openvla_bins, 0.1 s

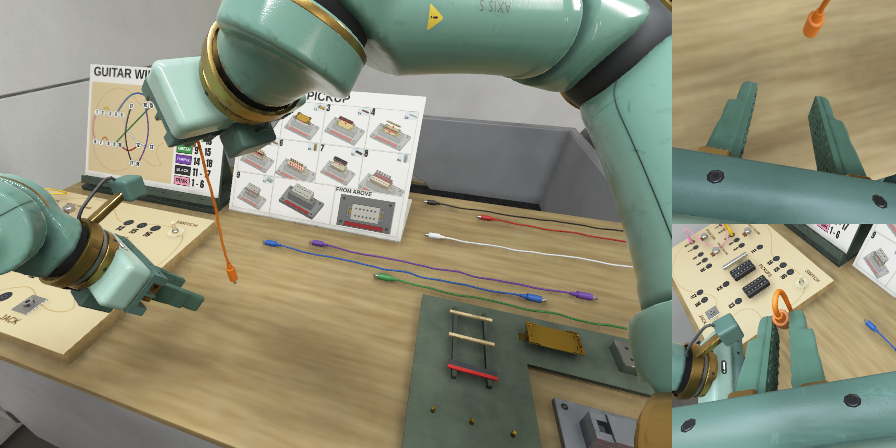R -143 -96 338, -61 8 79, 71 -39 59, 10. L -207 91 442, 38 44 81, 75 37 -55, 41. Base. Head -35 34. Camera 422, 0 -83 -56

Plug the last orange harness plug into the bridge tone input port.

128 128 128 128 128 128 1 131 127 131 128 128 128 96 128 128 128 128 128
